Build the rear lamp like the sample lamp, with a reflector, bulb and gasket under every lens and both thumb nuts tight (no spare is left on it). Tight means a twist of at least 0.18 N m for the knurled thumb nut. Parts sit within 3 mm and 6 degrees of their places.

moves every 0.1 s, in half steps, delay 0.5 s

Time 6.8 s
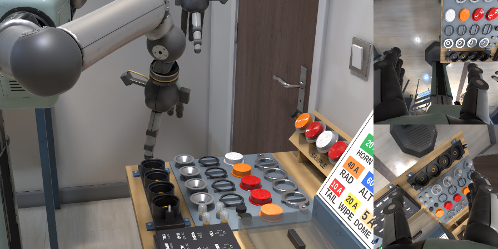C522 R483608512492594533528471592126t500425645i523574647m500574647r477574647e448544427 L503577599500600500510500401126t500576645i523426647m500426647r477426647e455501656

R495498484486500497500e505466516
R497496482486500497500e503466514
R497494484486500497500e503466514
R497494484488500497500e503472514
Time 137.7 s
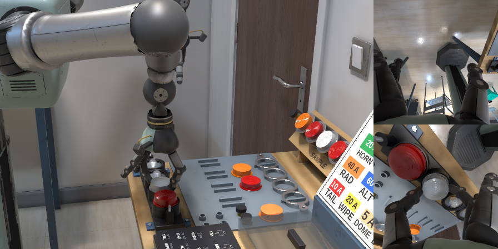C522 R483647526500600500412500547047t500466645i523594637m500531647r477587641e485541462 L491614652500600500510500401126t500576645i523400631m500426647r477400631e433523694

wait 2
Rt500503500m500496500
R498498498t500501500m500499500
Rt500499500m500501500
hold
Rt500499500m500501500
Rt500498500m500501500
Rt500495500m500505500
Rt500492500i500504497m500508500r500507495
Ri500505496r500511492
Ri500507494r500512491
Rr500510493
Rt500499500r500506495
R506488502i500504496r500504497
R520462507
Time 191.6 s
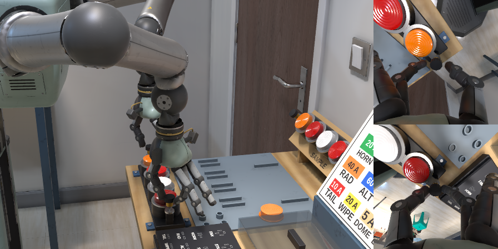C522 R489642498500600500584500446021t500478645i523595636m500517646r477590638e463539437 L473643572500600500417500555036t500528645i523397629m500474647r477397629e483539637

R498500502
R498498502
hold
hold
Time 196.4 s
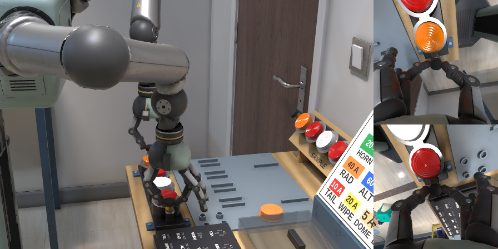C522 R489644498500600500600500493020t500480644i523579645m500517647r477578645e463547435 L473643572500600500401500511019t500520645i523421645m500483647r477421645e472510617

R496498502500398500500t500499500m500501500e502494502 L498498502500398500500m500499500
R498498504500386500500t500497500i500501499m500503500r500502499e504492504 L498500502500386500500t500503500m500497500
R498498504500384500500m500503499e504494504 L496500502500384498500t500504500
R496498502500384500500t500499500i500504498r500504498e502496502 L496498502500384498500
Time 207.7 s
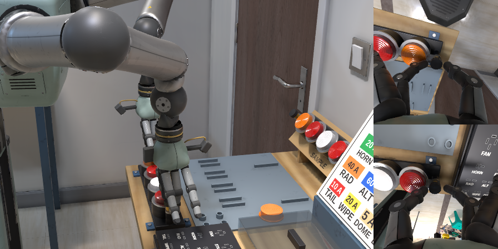C522 R489643497500600500557500418030t500475645i523602629m500523647r477598633e463540436 L473643572500600500446500584030t500525645i523397629m500477647r477397629e483538637

hold
hold
hold
L496502502
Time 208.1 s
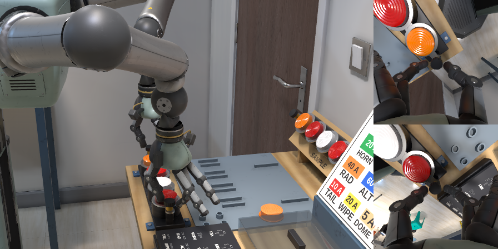C522 R489643497500600500589500454030t500475645i523602629m500523647r477598633e463540436 L473643572500600500413500549030t500525645i523397629m500477647r477397629e483540637

hold
hold
hold
R496498502500504500500t500504500m500496500r500505496 L498500502500502498500t500497500m500504500
R496498502500506500500t500505500m500495500 L498500502500506498500t500496500m500505500
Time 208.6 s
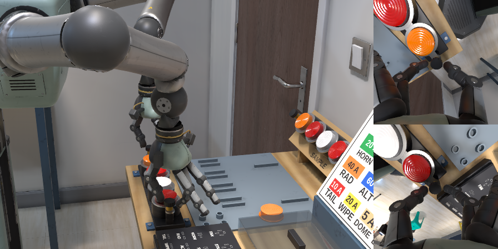C522 R489643497500600500588500453030t500475645i523602629m500523647r477598633e463540436 L473643572500600500413500550030t500525645i523397629m500477647r477397629e483540637

R498498502498508500500t500505500m500495500 L498498500500508500500t500496500m500505500
R498498502498512500500t500505500m500495500 L498498500500512500500t500496500m500505500
R498498502500526500500t500500499m500495500 L498498500500526500500t500501500m500505500
R498498500500548500500t500502499m500497499 L498498502500546500500t500499500m500502499
R498498500500574500500t500505498i500497503m500492497r500499500e500500500 L498498500500576500500t500496498i500501501m500507497r500501501
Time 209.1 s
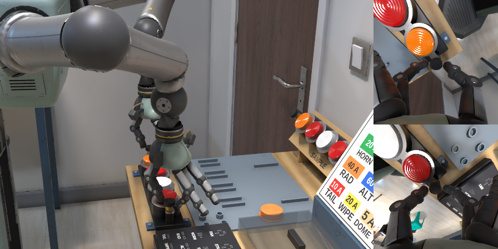C522 R489643497500600500587500451025t500478645i523602629m500521647r477600632e463540436 L473643572500600500414500551025t500523645i523397629m500480647r477397629e483540637

R498500500500594500500t500510497i500494505m500488495r500496504 L498500500500598500500t500491497i500505504m500511495r500505504
R496498502500606498500m500488495r500493506 L496500502500608500500t500490497i500508507m500512495r500508507e498480492
R496498502500608498500t500510497i500494505r500493505 L498498502500610500500m500511496e496476492
R498498500500608500500i500494505r500493505 L498498502500608500500i500506505r500506505e496478492
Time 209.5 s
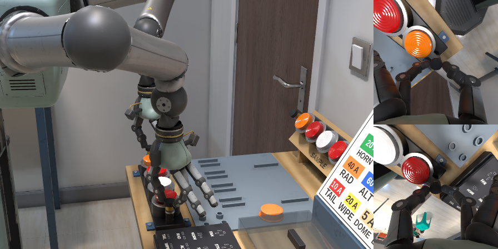C522 R489643497500600500575500434022t500478645i523602629m500518647r477601630e463541437 L473643572500600500427500568022t500523645i523397629m500482647r477397629e483539637

R498498500500608500500i500493505 L496498502500608500500i500507505r500507505e496482494
R496498502500608500500i500493505r500493504 L496498502500610500500e496482492
R496498502500606500500i500494504r500494504 L498498502500610500500e496480492
R496498500500606500500i500494504r500494504 L498498502500610500500i500504502m500512496r500504502e495480490
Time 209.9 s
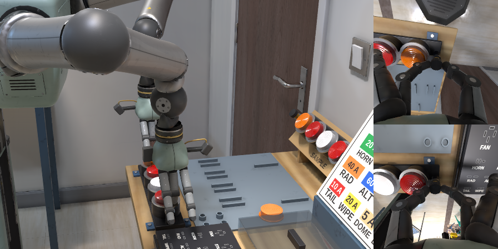C522 R488643497500600500510500401020t500479645i523597634m500517646r477595636e463541436 L473643572500600500495500600020t500521645i523403634m500484646r477403634e483535635

R496496502500608500500r500494503 L496498502500610500500e495480490
R498496502500606500500r500497501 L496498502500608500500i500504503r500504502e495480490
R498496502500608502500 L498498502500608500500i500505503r500505503e495480490
R498496502500608500500r500497501 L498498502500610500500r500506503e493480490
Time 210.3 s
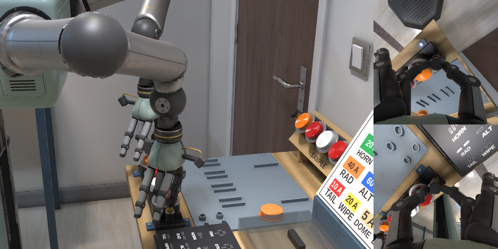C522 R488643498500600501435500424020t500479645i523589639m500517646r477587641e462543436 L473643572500600500569500572020t500521645i523410639m500483646r477410639e482531633

R498498502498608500500 L498498502498610500500i500500499e493480488
R498498502500608500500r500495502 L498498502498610500500i500500499e493480488
R498498502500606500500 L498498502500610500500i500501500r500503501e493482486
R498496500500606500500 L498498500500610500500i500505502r500503501e491482487
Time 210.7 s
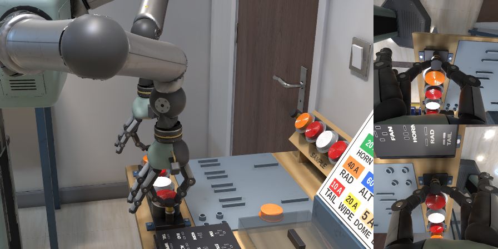C522 R488643498500600501400500494020t500479645i523585642m500517646r477583643e462543435 L473643572500600500600500499020t500521645i523414642m500483646r477415642e480527631

R498496500500606500500 L498498500500608500500i500506503e491480487
R498498500500608500500 L498498502498608500500e493480486
R498496502500608500500 L498496500498610500500e493480484
R498496502500608500500 L498498500500610498500e491482485
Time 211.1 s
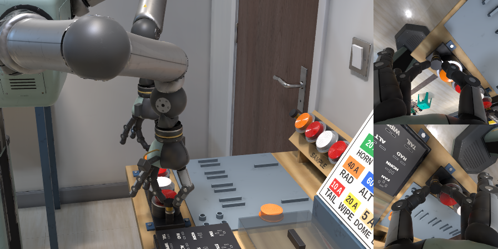C522 R489643498500600500427500568020t500480645i523585642m500517646r477578645e463544435 L473643572500600500566500425020t500521645i523417642m500483646r477420644e479522628

R498498502500608500500 L498498500500610498500e489482485
R498496502500606500500 L498496502500608500500e489482485
R498496502500608500500 L498498502500610500500e491482485
R498496502500608500500 L498498500500610500500e491482485
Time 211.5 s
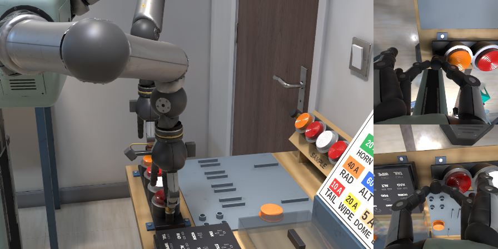C522 R489643498500600500498500600020t500480645i523585642m500518646r477578645e463544435 L473643572499600500491500400020t500520645i523422645m500483647r477422645e477518624

R498496502500606500500 L498498500500608500500e489482483
R498498500500608500500 L498498500500610500500e489482481
R498498500500602500500 L498498500500604500500e489484483
R498498500500562500500 L498498500500564500500e493492490
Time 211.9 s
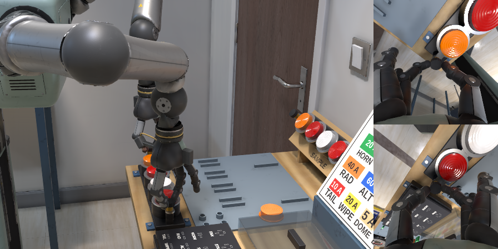C522 R489643498500600500571500571020t500480645i523585642m500518646r477578645e463545435 L473643572500600500421501439020t500520645i523423645m500483647r477422645e475514621

R498498502500522500500 Le498498498
hold
hold
R498496500498496498500t500506498m500490497 L500498502500496500500t500494498m500510496
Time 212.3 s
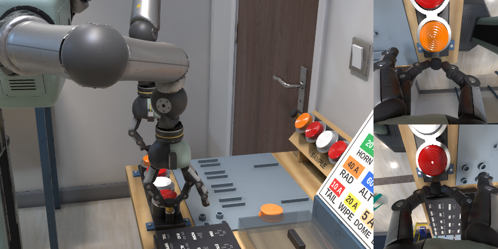C522 R489643497500600500600500500020t500480645i523585642m500518646r477578645e462546435 L473643572501600500401501514020t500520645i523423645m500483647r477422645e472510616

R498496500498490498500t500502499m500497499 L500498502500490500500t500498499m500503499
R498498502500472500500t500499500m500501500 L500498502498474500500t500501500m500499500
R498498502500452500500 L500498502498452500500
R498498502500426500500t500499500m500501500e502494502 L498498502500424500500m500499500
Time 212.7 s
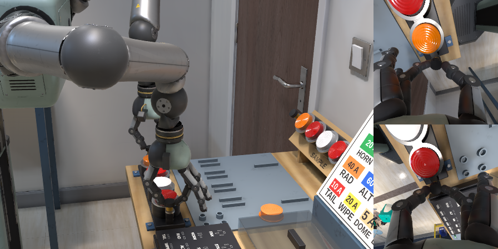C522 R489643497500600500599500490020t500480645i523585642m500518646r477578645e462546435 L473643572501600500403500523020t500520645i523423645m500483647r477422645e472510616

R498498502500404500500t500499500m500501500e502492504 L496498502500402500500t500500499m500498500
R498498502500396500500t500497500m500503500e502494502 L498500502500394500500t500502500m500496500e511516515
R498498502500392500500t500497500e502498502 L498500504500392500500t500503500e511518515
R498498502500392500500t500498500i500504497r500506497e502496502 L496498502500392500500t500503500e511518517
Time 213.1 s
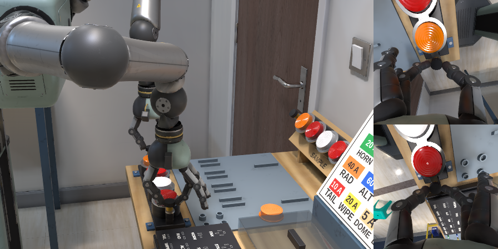C522 R489643497500600500599500510023t500479645i523585642m500519647r477578645e462547435 L473643572500600500400500504023t500523645i523423645m500482647r477422645e473511618

R496498502500394500500i500510494r500513493e502498502 L496498502500390500500m500499500e511520517
R496496502500392500500i500513490m500501500r500514492e502498502 L496498502500390500500t500501500i500489494m500499500r500489494e511520517
R496498502500392500500i500511492r500516490e502496502 L496500502500392500500t500499500i500486492r500486492e511520515
R496500502500392500500i500509493r500514491e502496502 L496500502500390500500i500486492r500486492e509522515
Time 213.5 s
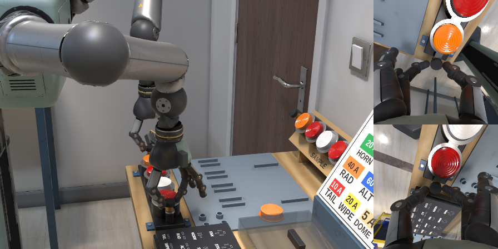C522 R489643497500600500565500576027t500477645i523585642m500521647r477578645e462545435 L473643572500600500426500433027t500524645i523423645m500479647r477422645e475514622

R496498500500394498500i500506495r500510492e502496502 L498498502500390500500i500487491r500488492e509522515
R496498500500394498500i500504496r500506495 L496500502500390500500i500490493r500491494e509522513
R498498500500392500500 L496500500500390500500i500491494r500492494
R498498500498390500500 L496500500500390500500i500494496r500494496
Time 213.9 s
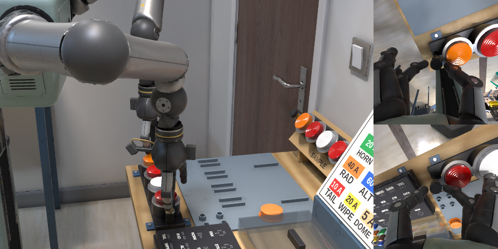C522 R489643498500600500489500599029t500476645i523596635m500523647r477591637e462544435 L473643572500600500499500400030t500526645i523415642m500478647r477415641e477518625

R498498502500394500500e504494504 L498498500502392500500i500496497r500495496
R498498502500394500500e502492504 L498500502502390500500
R498498500500392500500e502494502 L498498500500390500500i500499499e505518510
R496498500500392500500e502498502 L498498500500390500500r500498498e505518510
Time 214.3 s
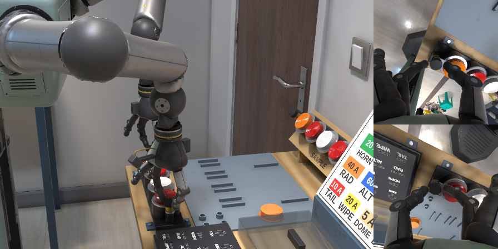C522 R488643497500600501421500561029t500476645i523601630m500523647r477602630e462544435 L473643572500600500573500432029t500524645i523402633m500477647r477403633e479523629

R498498500500392498500e502496502 L498496500500390498500e506518508
R498498500500392498500e502496502 L498500500500388498500e507522510
R498498502500392500500e502496504 L498500500500390500500i500498498e507522510
R498498502500392500500e502496504 L498500502500390500500e505522512
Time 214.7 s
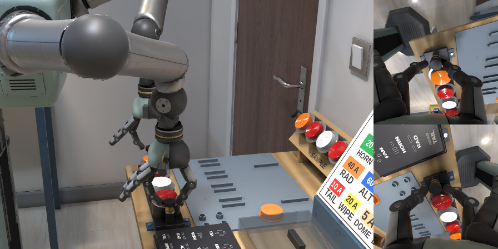C522 R488643497499600500401499485029t500476645i523602629m500523647r477602629e462543436 L473643572499600500600501507029t500524645i523398630m500477647r477400631e481528631

R498498502500394500500e502496504 L500498502500392500500e505520510
R498496502500392500500e502496504 L498498502500390500500e505520510
R500496502500392500500e502494504 L498500502500390500500e505522510
R500498502500392500500e504496504 L498500502500390500500e505522510
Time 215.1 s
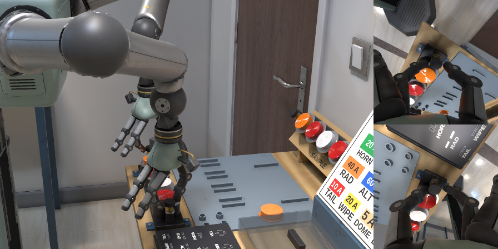C522 R488643497500600500443500418029t500476645i523602629m500523647r477602629e463542436 L473643572500600500562500579029t500524645i523399631m500477647r477399631e482532633

R498498502500392500500e504496504 L498500502500390500500e504520508
R498498502500394500500e502494504 L498498502500390498500e504518506
R498498502500400500500e502496504 L498498500500398500500e502518506
R498498502500436498500e502498502 L498498500500436500500
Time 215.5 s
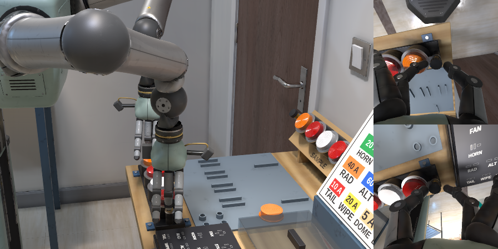C522 R488643497500600500520500402029t500476645i523602629m500523647r477602629e463541436 L473643572500600500485500599029t500524645i523399631m500477647r477399631e483536636

hold
L496500502
hold
hold
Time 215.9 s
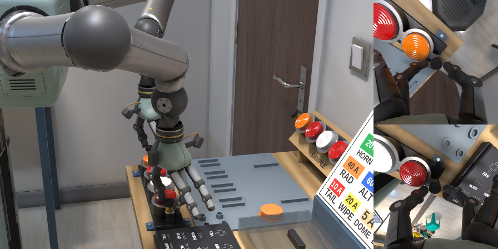C522 R489643497499600500583500445029t500476645i523602629m500523647r477602629e463540437 L473643572500600500418500557029t500524645i523399631m500477647r477399631e483540637

hold
R498498502500504500500t500504500m500496500 L498498502500502500500t500497500i500498498m500504500r500498498
R496498502500506500500t500505500m500495500 L498498502500506500500t500496500m500505500
R496498502500508500500t500505500m500495500 L498498500500508500500t500496500m500505500
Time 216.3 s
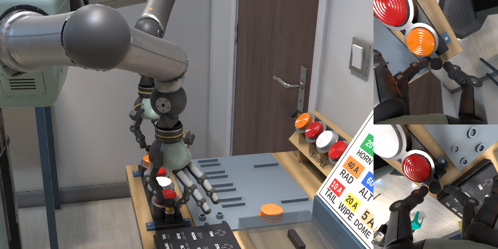C522 R489643497500600500588500453029t500476645i523602629m500523647r477602629e463540437 L473643572500600500413500549029t500524645i523399631m500477647r477399631e484540637

R498498502500510500500t500501500m500495500 L498498500500512500500t500496500i500498498m500505500
R498500502500526500500t500501500m500498500 L500498500498528500500t500501500m500505500
R498500500500548500500t500504499i500500501m500494498r500499501 L500500500498548500500t500499500m500502500
R498498500500574500500t500508497i500498502m500489496r500495504 L498500502500574498500t500495499i500499499m500506498r500499499
R498498500500596500500t500510497i500494505m500487495r500494505e502500502 L496500502500596498500t500491497i500502501m500509496r500501501e497482490
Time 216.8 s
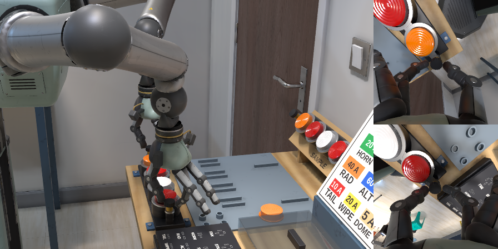C522 R488643497500600500587500451023t500478645i523602629m500520647r477602629e463540437 L473643572500600500414500551024t500522645i523399631m500481647r477400631e484540637

R498498502500604500500i500494505r500494505e502498502 L496500502500606500500t500489497i500505504m500512495r500505504e495478490
R498498502500606500500t500510497i500494505r500494505e502502502 L496498502500610500500i500507505r500507505e496480492
R496498500500608500500i500494505r500494505e500506500 L498498502500610500500t500490497i500505504m500513495r500507506e496482492
R496498500500608500500i500493505r500493505e500504500 L498498502500610500500i500503502r500507505e496482492
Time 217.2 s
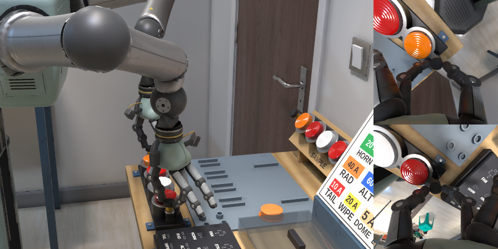C522 R489643497500600500570500429021t500479645i523603629m500518647r477602629e463541436 L473643572500600500432500573022t500523645i523400631m500483647r477400631e483539637

R496496500500606500500i500493505r500493504 L498498502500610500500i500501500r500507504e495482490
R496496500500606500500i500493504r500493504 L496498502500610500500i500501500r500506504e495482490
R496498502498606500500i500493504r500493504 L496498502500608500500i500503502r500505503e495480490
R496498502498608500500i500493504r500493504 L496498502500610500500i500506503r500506503e495480490
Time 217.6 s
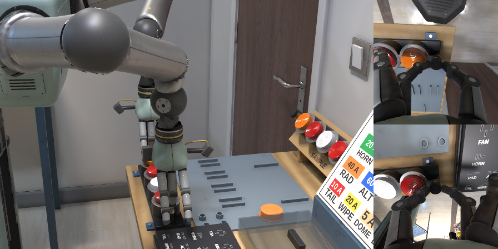C522 R488643497500600500500500400020t500480645i523596634m500517646r477595635e463541436 L473643572500600500505500600020t500521645i523409638m500483647r477406636e483534635

R498498500500606500500i500493504r500493504 L498498502500608500500r500504502e495480490
R498498500500608500500 L498498502500610500500e493480490
R498498500500608500500 L498498502500610500500i500504502r500503501e493480490
R496498502500606500500 L498498502500610500500i500505502e493480490
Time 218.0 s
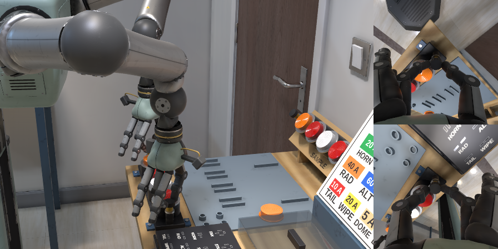C522 R488643498500600501428500431020t500479645i523588640m500517646r477587640e463542436 L473643572500600500577500564019t500521645i523411640m500483647r477413641e481530633

R498498502500606500500 L498498502500610500500e493480488
R498498502500606500500 L500498502498610500500r500503501e493478488
R498498502500606500500 L500498502498608500500
R498498502500608500500 L498496502500610498500
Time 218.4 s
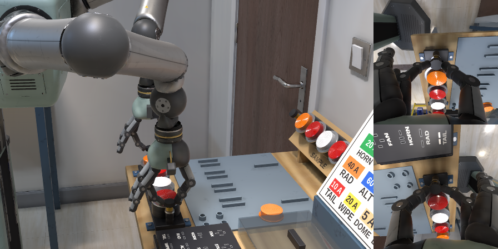C522 R488643498500600500400500504020t500480645i523581644m500517646r477580645e462543436 L473644572500600500599500488020t500520645i523417643m500483647r477417643e480526630

R498498502500608500500 L498498502500608498500
R498498502500608500500e502502502 L498498502500610500500e489480487
R498498502500606500500e502498502 L498496502500610500500e487478485
R498496502500606500500e502502500 L498496500498608500500e489480485
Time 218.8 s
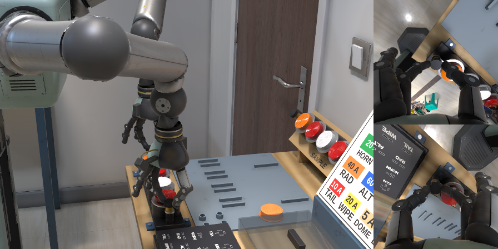C522 R489643498500600500433500574020t500480645i523580644m500517646r477579645e463544436 L473644572499600500558501419020t500520645i523422645m500483647r477421645e479521627

R498498502500606500500e502504500 L500496500500610500500e491480485
R498498500500606500500e502504500 L500496500500610500500e491482483
R498496500500606500500e500504500 L500496500500608500500e489482483
R498496500500608500500e500504500 L500498500500610500500e489482483
